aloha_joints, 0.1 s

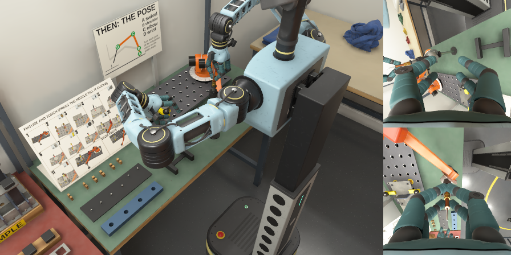R joints 119 18 -96 117 -64 81 99, 309 10 1193, 0 0 -100, -100 7 0, 0, tips 19 -6 130, 19 4 130, -19 10 131, -19 -10 131. L joints 92 86 -99 112 136 -84 -91, 334 250 1130, -31 -67 -67, 23 63 -74, 38, tips 18 27 131, 19 -27 131, -19 -27 131, -19 27 131. Torso joints 830. Base. Camera -360 886 1987, 48 -52 -70, -74 -68 -1
[1.605, 1.498, -1.729, 1.963, 2.365, -1.468, -1.582, 0.34, 0.018, 0.027, 0.131, 0.019, -0.027, 0.131, -0.019, -0.027, 0.131, -0.019, 0.027, 0.131, 2.082, 0.319, -1.671, 2.037, -1.110, 1.421, 1.724, 0.00, 0.019, -0.006, 0.130, 0.019, 0.004, 0.130, -0.019, 0.010, 0.131, -0.019, -0.010, 0.131, 0.830, 0.000, 0.000, 0.000]

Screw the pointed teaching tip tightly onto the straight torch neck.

[1.604, 1.498, -1.729, 1.963, 2.365, -1.468, -1.582, 0.34, 0.018, 0.027, 0.131, 0.019, -0.028, 0.131, -0.019, -0.027, 0.131, -0.019, 0.026, 0.131, 2.082, 0.319, -1.671, 2.038, -1.110, 1.420, 1.724, 0.00, 0.019, -0.007, 0.129, 0.019, 0.003, 0.127, -0.019, 0.004, 0.127, -0.019, -0.003, 0.127, 0.830, 0.000, 0.000, 0.000]
